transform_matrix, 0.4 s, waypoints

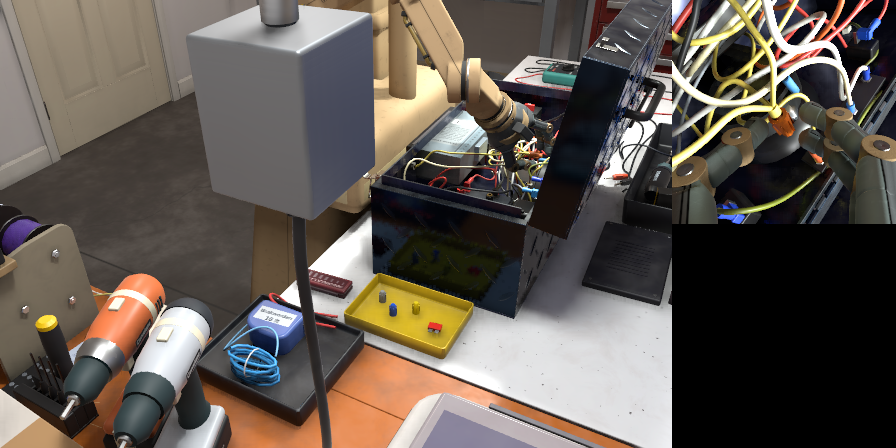R 17 427 143, -60 35 -72, -64 33 70, 18, tips 0 -17 122, 10 16 123, -10 16 123. Camera 991 669 647, -70 -46 -54, -52 85 -5
matrix: -0.483 -0.636 -0.602 0.017 -0.875 0.329 0.354 0.427 -0.027 0.698 -0.716 0.143; gripper: 0.018; thumb: 0.000 -0.017 0.122; index: 0.010 0.016 0.123; middle: -0.010 0.016 0.123

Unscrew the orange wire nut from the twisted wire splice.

matrix: -0.437 -0.862 -0.255 0.015 -0.873 0.339 0.351 0.426 -0.217 0.376 -0.901 0.145; gripper: 0.019; thumb: 0.000 -0.018 0.123
